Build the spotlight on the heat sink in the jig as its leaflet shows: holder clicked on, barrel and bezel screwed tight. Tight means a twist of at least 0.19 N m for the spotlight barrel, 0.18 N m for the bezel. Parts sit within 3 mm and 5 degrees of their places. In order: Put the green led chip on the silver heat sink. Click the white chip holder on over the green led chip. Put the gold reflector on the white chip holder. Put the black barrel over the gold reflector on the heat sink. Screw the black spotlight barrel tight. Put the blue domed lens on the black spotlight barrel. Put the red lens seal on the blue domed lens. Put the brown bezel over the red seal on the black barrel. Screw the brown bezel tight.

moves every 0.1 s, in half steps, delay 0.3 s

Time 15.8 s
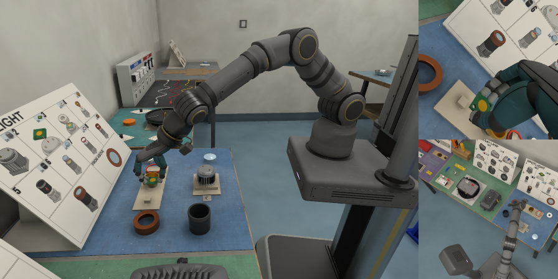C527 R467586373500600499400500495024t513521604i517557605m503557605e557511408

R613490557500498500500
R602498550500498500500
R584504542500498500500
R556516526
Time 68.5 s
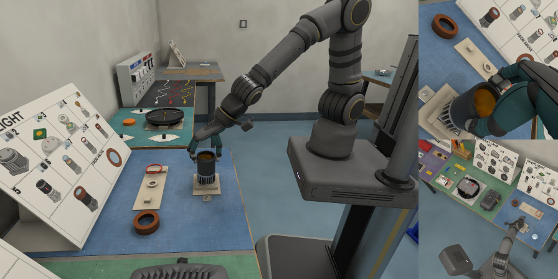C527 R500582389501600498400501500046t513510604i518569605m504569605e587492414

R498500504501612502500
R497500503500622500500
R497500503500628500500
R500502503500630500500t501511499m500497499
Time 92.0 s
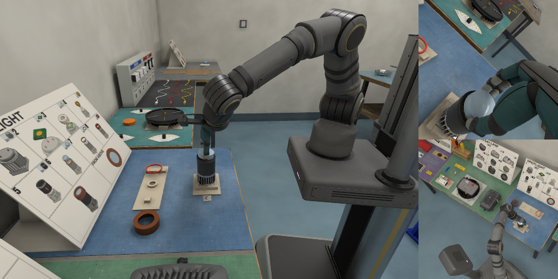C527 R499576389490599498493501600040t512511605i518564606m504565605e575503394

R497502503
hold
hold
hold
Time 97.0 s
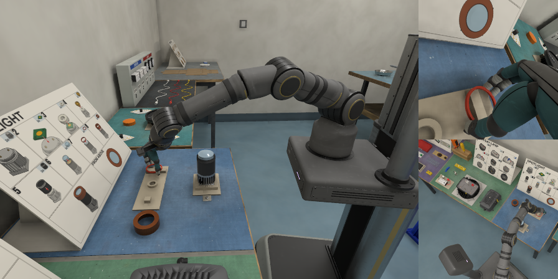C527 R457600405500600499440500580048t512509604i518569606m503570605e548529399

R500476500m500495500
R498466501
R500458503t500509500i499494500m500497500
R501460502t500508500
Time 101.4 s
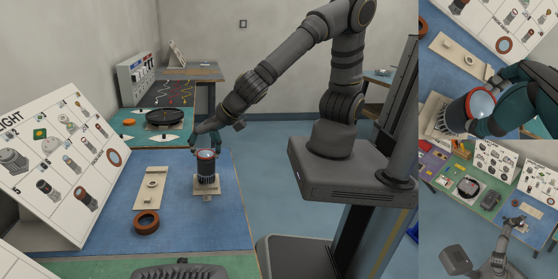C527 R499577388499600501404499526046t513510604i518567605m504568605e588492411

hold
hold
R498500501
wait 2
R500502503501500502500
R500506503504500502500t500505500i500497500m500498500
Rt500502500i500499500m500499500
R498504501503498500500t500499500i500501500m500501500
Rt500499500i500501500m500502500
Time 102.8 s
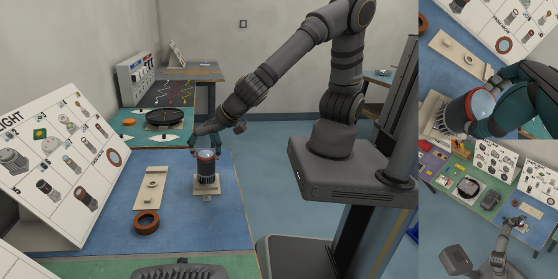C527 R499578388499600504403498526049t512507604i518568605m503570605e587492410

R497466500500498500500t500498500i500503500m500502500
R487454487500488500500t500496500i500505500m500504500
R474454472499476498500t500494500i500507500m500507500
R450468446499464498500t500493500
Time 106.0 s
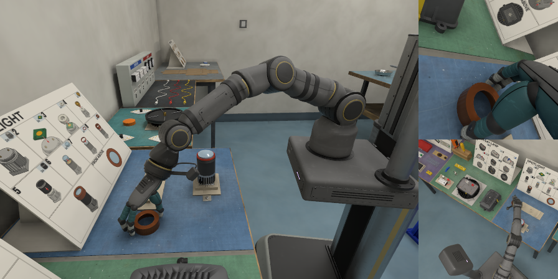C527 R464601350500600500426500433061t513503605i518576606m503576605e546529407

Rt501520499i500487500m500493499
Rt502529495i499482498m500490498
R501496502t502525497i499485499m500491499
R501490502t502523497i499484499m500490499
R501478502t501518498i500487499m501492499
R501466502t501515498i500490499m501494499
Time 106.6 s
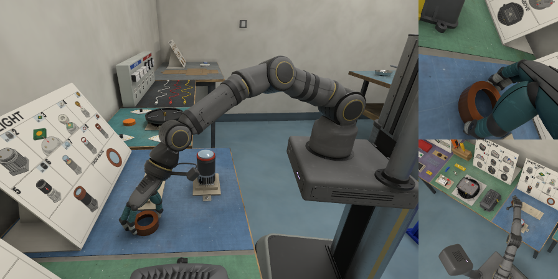C527 R465602350500600500426500433052t513508605i518573605m503573605e546529408

R501458502t500512499i500492500m501495500
R500458500t500511499i500494500
R501472502t500509500i500495500m500496500
R500484500t500508500
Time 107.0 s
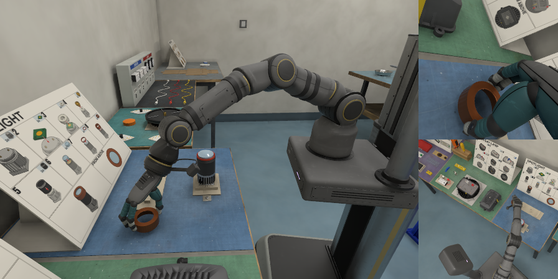C527 R465598350500600500426500433053t513507605i518572605m503572605e546527408

Ri499495500
Rt500510500
Rt501511499i499494500
R500496503500498500500t501512499
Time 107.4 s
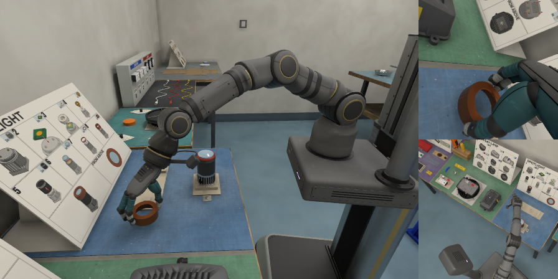C527 R465593350500600500426500433054t513506605i518572605m503572606e547525408

R501484504500482500500i500493500m500495499
R504470507500464500500t500511500
R512454514500446500500t500509500i500494500m500496499
R518446522500436500500t500508500i500495500
R529440535500428500500i500496500m501497500
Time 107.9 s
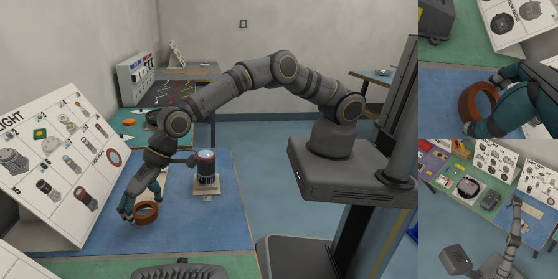C527 R465592350500600500430501429054t513506604i518573605m503572605e547526410

R539440550500422500500t500510500i500495500
R550442560500418500500
R554448565500414500500t500511500i499494500m500496500
R561454567500412500500
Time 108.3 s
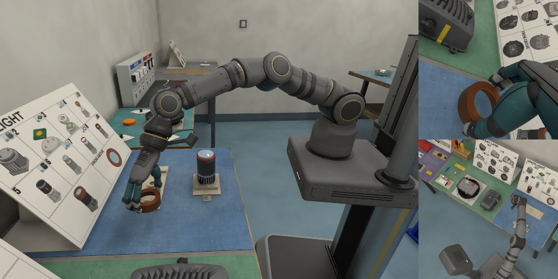C527 R467584353500600501457501410054t513506605i518572605m503572605e545528415

R565460568500412500500t500512499i499493500m500495499
R566468570499412498500t500513499i500492500m500494499
R566474573499412498500t500514499
R566482573500414497500t500513499
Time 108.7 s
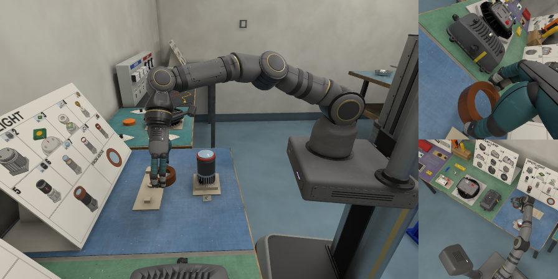C527 R476575364498600501506501400054t513506605i518573605m503573606e544528421

R566486570502416499500t500512499m500495499
R564490567502420499500i499493499
R558494563500426500500t501511500i499494500
R548502554502432499500t501510500m501496500
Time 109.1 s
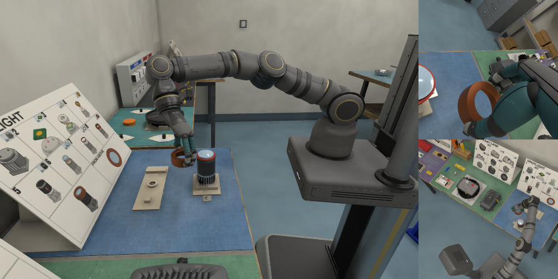C527 R487570376498600499556500417053t512506605i518572606m503572605e544528424

R537512542502442499500t501509500i500496500m501497500
R522520526502460499500t500509500i500495500
R509524514t500512500i500494500m500495500
R501518504t500512499i500493500m500495499
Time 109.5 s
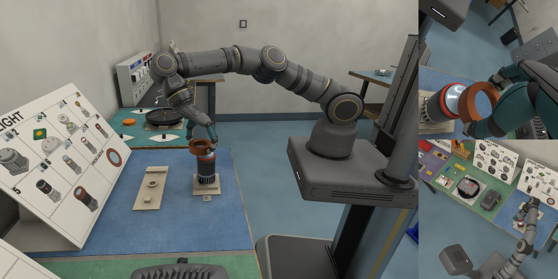C527 R497569387498600498587501450054t513506605i517572605m503572605e546525428

Rt500513499
R500502500t500514499i499492500
Rt500513499
Rt500512500i499493500
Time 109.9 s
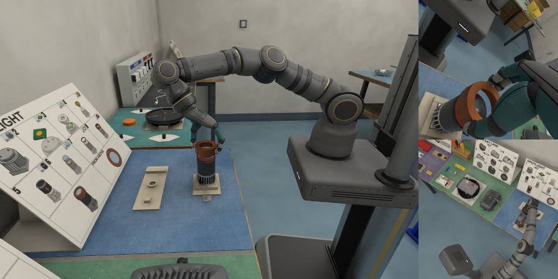C527 R500573390499600498594501466054t513506605i518573605m503572605e546525428

hold
Rt500511500
R501498502t501513499i500492500
Rt501519498i500489499m500493499
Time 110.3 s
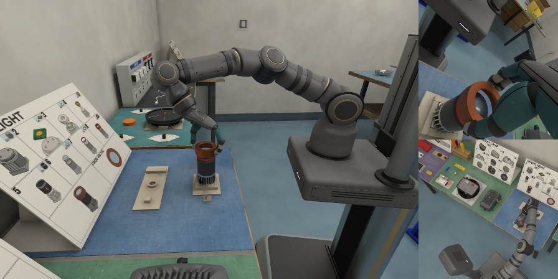C527 R500573390499600498594501466053t513506605i517573605m503573605e546526428

Rt501520497i500488499
Rt501519498
Rt501516498i499490499
Rt500513499i499492500m501495500
Rt500511500i500493500
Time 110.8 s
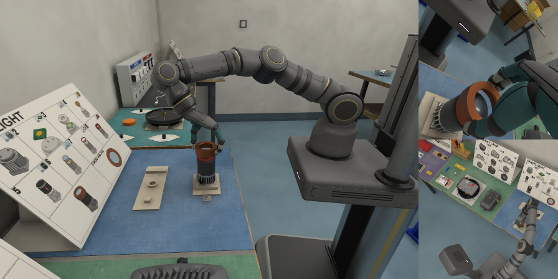C527 R500573390499600498594501466053t513507605i518572605m503572605e546525428

Rt500508500i500496500m501497500
R500500500502498499500t500507500
R500504500t500510499i499494500m500496499
R500508500t501513499i499493500m500495499
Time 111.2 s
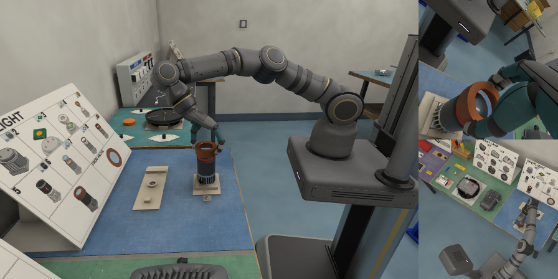C527 R500573390499600498594501466053t513507605i518573605m503573605e546525428

R498508501i499492500
R500508503t501512500i500493500
R501506502t500510500i500494500
R501504502m500496500
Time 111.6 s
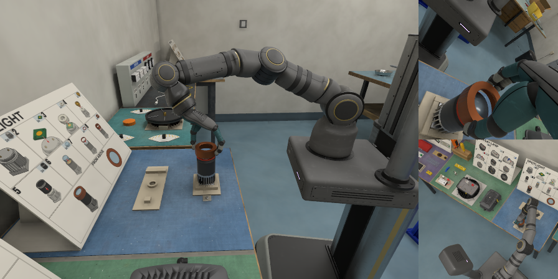C527 R500574389499600499594500467054t513506605i518573605m504573605e546526427

hold
Rt500512499i499493500
Rt501513499m500495499
hold
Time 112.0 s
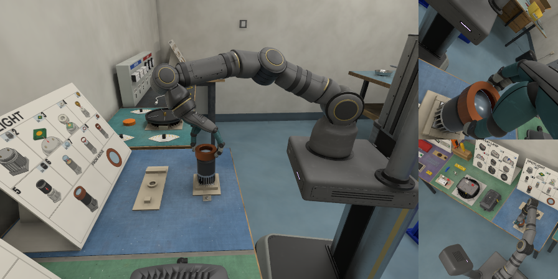C527 R500575389499600499594500467054t513506605i518573605m503572605e546526428

Rt500511499i500493500
R501500502498500501500
R501502502t500510500i500494500m501496500
R501506504t500509500
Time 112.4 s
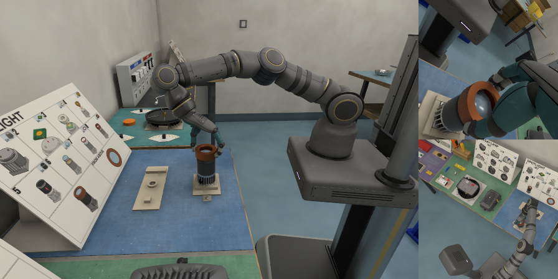C527 R500575389499600499594500467053t513507605i517573605m503573605e545526428

Rt500508500i500495500
Rt500509500
R500500500t500511500i500494500
hold
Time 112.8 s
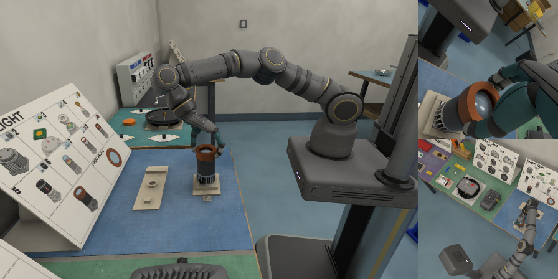C527 R500576390499600498594501467054t513506605i518573605m503573605e546526428

Rt501512500i499493500
Rt501513499i499492500m500495499
R501502502t501515499i499491500m500494499
R500506503
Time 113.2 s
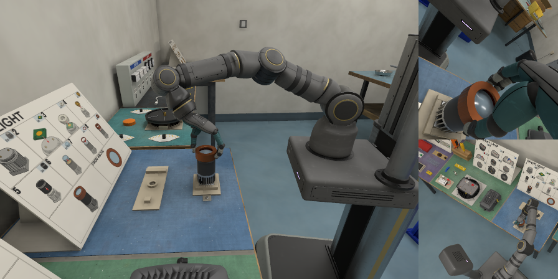C527 R500577390499600498594501467054t513506605i518573605m504573605e546526428

R500506503500524500500e504498523
R501504502500566500500
R501502502500604500500t501514499
R501502502500624500500
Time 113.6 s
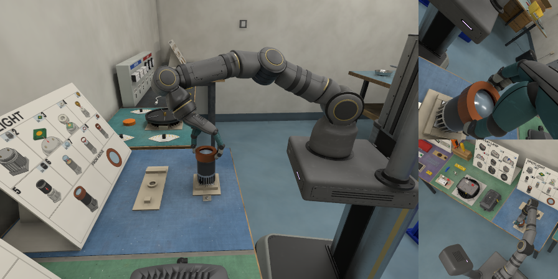C527 R500577390499600498594501467053t513507605i518572606m503572605e546526428

R500502500500630497500
R500502500499630498500
R500500500499630498500
R500500500499630498500t501514499i500492500
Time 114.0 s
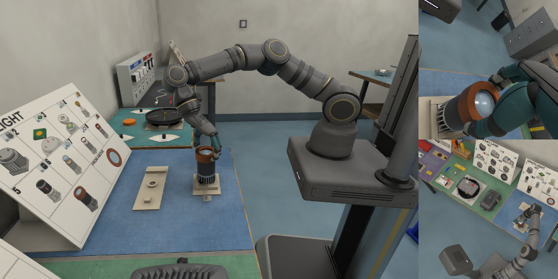C527 R500577389498600500559501419053t513507605i518572606m503572605e555516442

R500502500499624498500m500495500
R498502501499614498500
R498502501499602498500t501513499
R498502501500588500500
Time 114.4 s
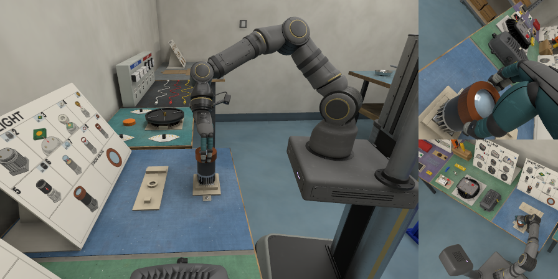C527 R500577389499600501484501401053t513506605i518572606m503572605e571502442

R498502501500578500500
R498502501500570500500
R500502500500566500500t501512499i499493499
R500502500500564500500t501511500
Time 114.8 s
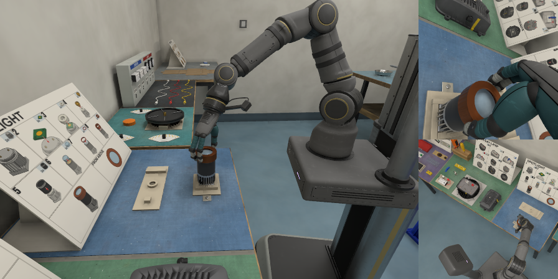C527 R500578389501600501435501424053t512506605i518572606m503572605e580495434

R500500500500564500500i499494500m500496500
R500500500500564500500t500509500i499495500
R498500501500564500500t500507500i499496500m501497500
R497500503501564502500t501508500i499494500m501496499
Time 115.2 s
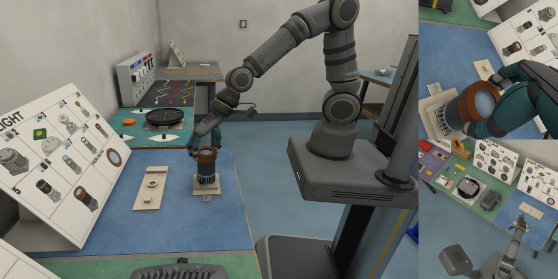C527 R500578389501600500409501458053t513507604i518573605m503572605e586491423

R497500503503566500500t502509500
R497500503503570500500t502510499i500493500m500495499
R497500503503580500500t501511500
R497500503503592500500i500492500
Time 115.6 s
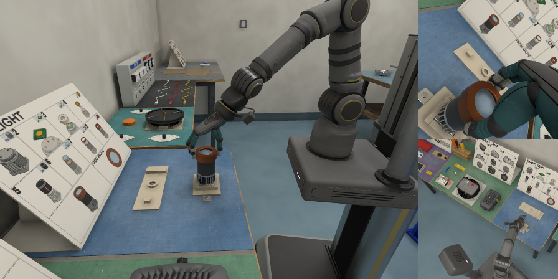C527 R500578389501600498400501500054t512507605i518573605m504573605e588491417

R497500503503604500500t500510500i499493500
R497500503503616500500
R497502503503624500500t501512499i499493500
R500502503503628500500t501514499i499492500m500495500
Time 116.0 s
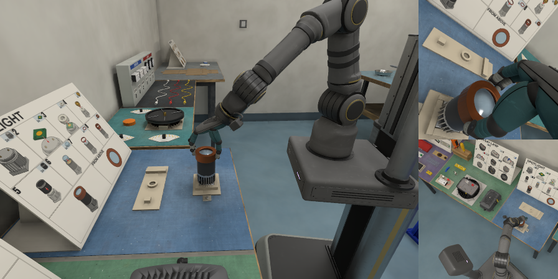C527 R500578389501600498409501541054t513507605i518573605m503573605e585492414

R500502503500628500500
R500502503500628500500t501513499i500493500
R500502503500628500500t501512500m501496500
R500502503502630499500t501511500i500494500
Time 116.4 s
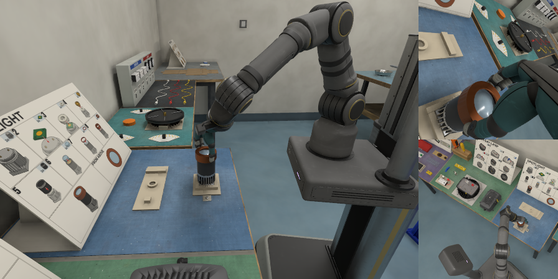C527 R499578389499600499469501595053t513506605i517572605m503572605e569502403

R500502503502606499500t501510500
R500502503500564497500t501511500
Rt501513499i499493500
Rt501514499m500495499
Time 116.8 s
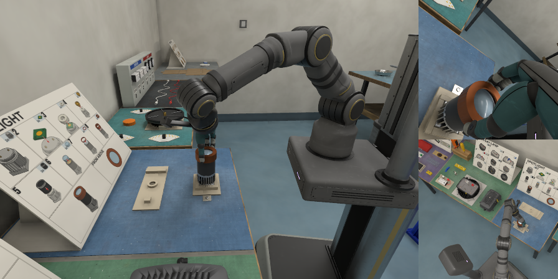C527 R499578389499600500545501589054t513506605i518572605m504572605e557515399

hold
Rt501513499
Rt501506500i500496500m500498500
R500502503500498500500t500500501i501500500m500500501
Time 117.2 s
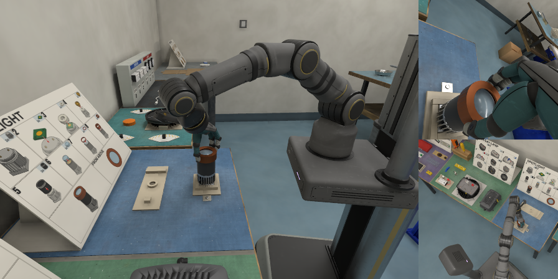C527 R499578389499600500561500579053t513506605i518572605m504572605e555517399

R500502503500474500500t500499500i500501500m500501500
R498502501498430501500t500499500i500502500m500502500e534456506
R498498501498392501500t500499500i500503500m500503500
R500496500500372500500t500498500i500503500m500503500
R500496500500366500500t500493500i500507500m500507500
